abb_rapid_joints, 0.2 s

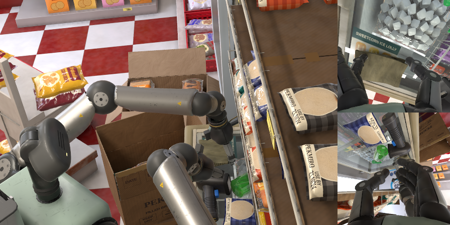R joints -11 115 66 141 -73 26 60, 416 -221 1007, 57 23 -79, -38 93 0, 19, tips 0 -19 145, 23 17 147, 0 18 147, -23 17 147. L joints 125 -17 -133 56 -55 47 -130, 646 -95 842, 17 -4 -98, -49 -87 -5, 86, tips 0 37 144, 23 -104 128, 0 -68 147, -23 -104 128. Torso joints 478. Camera -379 -1018 2109, 52 60 -61, 69 -71 -11
T_ROB_R: MoveAbsJ [-10.7,114.8,66.2,140.6,-72.7,26.5,60.3], vmax, fine, tool0;
T_ROB_R: g_MoveTo 18.7;
T_ROB_R: Set_thumb [0.0,-18.8,144.7];
T_ROB_R: Set_index [23.0,16.7,147.0];
T_ROB_R: Set_middle [0.0,17.5,146.7];
T_ROB_R: Set_ring [-23.0,17.0,147.0];
T_ROB_L: MoveAbsJ [125.0,-16.9,-132.5,56.3,-55.1,46.9,-129.8], vmax, fine, tool0;
T_ROB_L: g_MoveTo 86.5;
T_ROB_L: Set_thumb [0.0,36.5,144.1];
T_ROB_L: Set_index [23.0,-103.8,127.9];
T_ROB_L: Set_middle [0.0,-67.6,147.2];
T_ROB_L: Set_ring [-23.0,-103.8,127.7];
Set_torso [477.6];

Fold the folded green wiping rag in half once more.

T_ROB_R: g_MoveTo 19.0;
T_ROB_R: Set_thumb [0.0,-19.8,144.9];
T_ROB_R: Set_index [23.0,16.8,147.0];
T_ROB_L: MoveAbsJ [125.2,-16.7,-132.5,56.4,-55.2,47.1,-129.9], vmax, fine, tool0;
T_ROB_L: g_MoveTo 84.4;
T_ROB_L: Set_thumb [0.0,32.5,143.2];
T_ROB_L: Set_index [23.0,-103.2,127.9];
T_ROB_L: Set_middle [0.0,-69.1,146.8];
T_ROB_L: Set_ring [-23.0,-103.6,127.6];
